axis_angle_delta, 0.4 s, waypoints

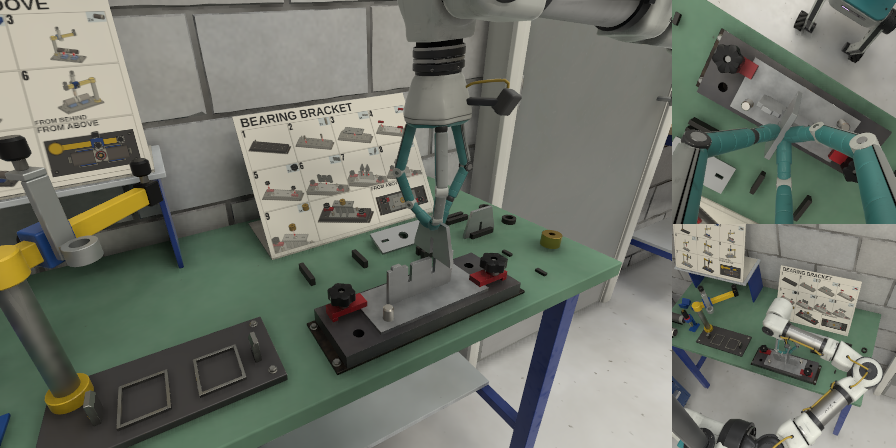R 509 -92 974, 0 -4 -100, 2 100 -4, 1, tips 0 -10 200, 4 3 198, -5 3 198. Base. Camera 142 244 1225, 80 -39 -46, -47 -88 -6

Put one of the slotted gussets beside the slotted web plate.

position: 0.0 -0.1 -1.1; gripper: 1.7; thumb: 0.0 2.2 -0.9; index: -1.3 -1.8 -0.9; middle: 1.3 -1.7 -0.9
base: 0.0 0.0 0.0
